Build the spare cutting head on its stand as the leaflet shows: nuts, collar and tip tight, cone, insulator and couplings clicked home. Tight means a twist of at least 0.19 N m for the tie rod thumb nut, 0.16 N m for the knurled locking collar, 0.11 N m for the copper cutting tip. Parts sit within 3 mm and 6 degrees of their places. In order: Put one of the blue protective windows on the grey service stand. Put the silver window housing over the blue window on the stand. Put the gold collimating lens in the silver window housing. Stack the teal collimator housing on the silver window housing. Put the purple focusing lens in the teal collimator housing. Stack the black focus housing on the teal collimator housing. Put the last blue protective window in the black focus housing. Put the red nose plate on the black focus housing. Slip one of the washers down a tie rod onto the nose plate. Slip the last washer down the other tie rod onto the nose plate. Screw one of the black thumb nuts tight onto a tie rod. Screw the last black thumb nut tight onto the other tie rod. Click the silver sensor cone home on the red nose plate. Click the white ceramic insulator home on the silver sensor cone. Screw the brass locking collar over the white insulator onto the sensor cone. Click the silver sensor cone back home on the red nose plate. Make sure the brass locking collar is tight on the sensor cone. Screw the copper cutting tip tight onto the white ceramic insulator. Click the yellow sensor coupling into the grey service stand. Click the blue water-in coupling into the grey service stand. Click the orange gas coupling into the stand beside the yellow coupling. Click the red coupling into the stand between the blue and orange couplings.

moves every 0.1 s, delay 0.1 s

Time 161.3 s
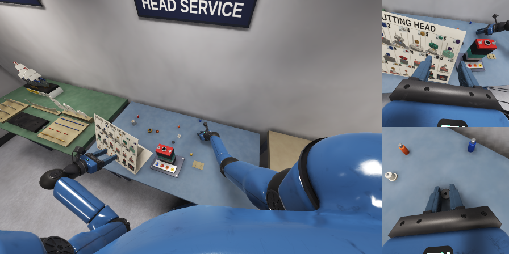C554 R519725402463570560585500552022e546642299 L392660326539558572588500452064e431651241

hold
R500496499
R500492499
R498486499500499500500
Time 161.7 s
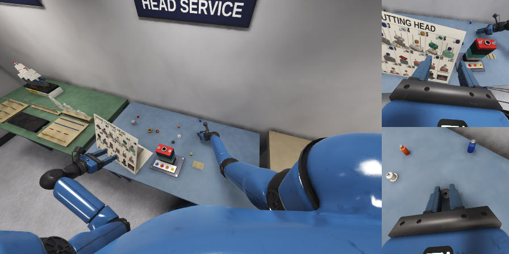C554 R519724402463571560585500552022e547643297 L392660326539558572588500452064e431651241

R496478497500497500500
R488471490500492500500
R478465483500487500500
R469462476500482500500
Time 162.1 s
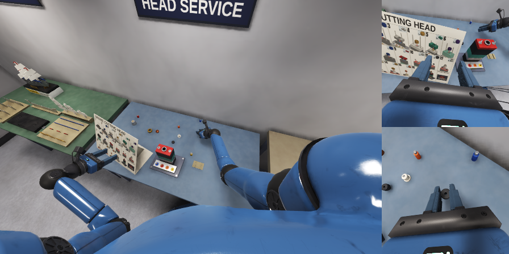C554 R514711398457571556579500562022e546646289 L392660326539558572588500452064e431651241

R464462471500478501500
R461464469500475501500
R460465468500473500500
R459467466499471500500
